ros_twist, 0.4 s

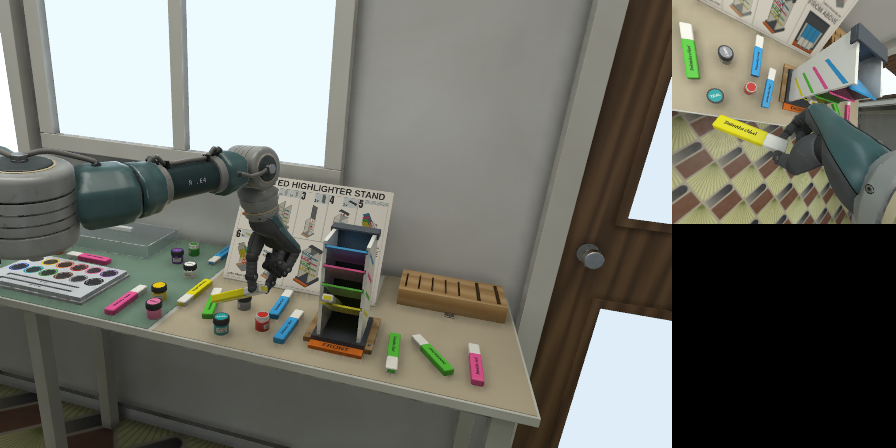R 237 -623 173, -39 8 -92, 83 -41 -38, 9, tips 15 30 124, 15 65 125, 6 45 63, -10 43 56, -22 42 51. Base. Camera -435 -905 542, 93 21 -32, 24 -97 8

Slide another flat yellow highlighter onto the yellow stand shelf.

twist: {linear: {x: -0.071, y: -0.135, z: 0.009}, angular: {x: -0.24, y: -0.33, z: -1.17}}
gripper: {position: 0.000}
thumb: {thumb_x: 0.000, thumb_y: 0.000, thumb_z: 0.000}
index: {index_x: 0.000, index_y: 0.000, index_z: 0.000}
middle: {middle_x: 0.000, middle_y: 0.000, middle_z: 0.000}
ring: {ring_x: 0.000, ring_y: 0.000, ring_z: 0.000}
little: {little_x: 0.000, little_y: 0.000, little_z: 0.000}
cmd_vel: {linear: {x: 0.000, y: 0.000}, angular: {z: 0.000}}
